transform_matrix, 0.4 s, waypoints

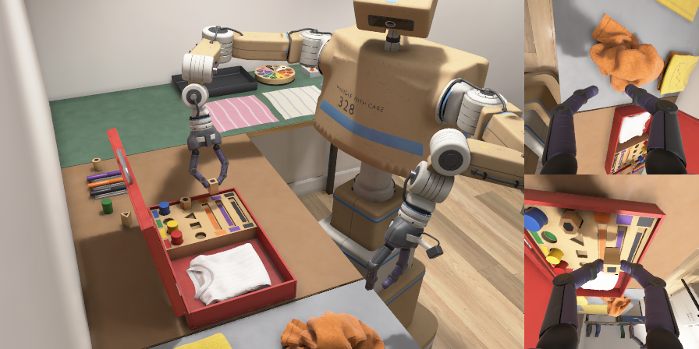R 483 -191 129, 9 37 -93, -97 25 1, 19, tips 0 -18 145, 0 18 146. L 452 351 146, 43 -3 -90, 89 -10 44, 40, tips 0 28 146, 0 -28 147. Base. Camera 1130 756 905, -55 -63 -55, -76 65 1
right matrix: -0.232 -0.969 0.086 0.483 -0.896 0.247 0.369 -0.191 -0.379 0.009 -0.925 0.129; gripper: 0.019; thumb: 0.000 -0.018 0.145; index: 0.000 0.018 0.146
left matrix: 0.105 0.895 0.434 0.452 0.994 -0.099 -0.035 0.351 0.012 0.435 -0.900 0.146; gripper: 0.040; thumb: 0.000 0.028 0.146; index: 0.000 -0.028 0.147
base: 0.000 0.000 0.000

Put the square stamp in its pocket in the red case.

right matrix: -0.276 -0.955 0.111 0.554 -0.883 0.297 0.363 -0.162 -0.380 0.002 -0.925 0.124; gripper: 0.004; thumb: 0.000 -0.007 0.141; index: 0.000 0.003 0.141
left matrix: 0.105 0.895 0.434 0.452 0.994 -0.100 -0.035 0.352 0.012 0.435 -0.900 0.146; thumb: 0.000 0.029 0.146
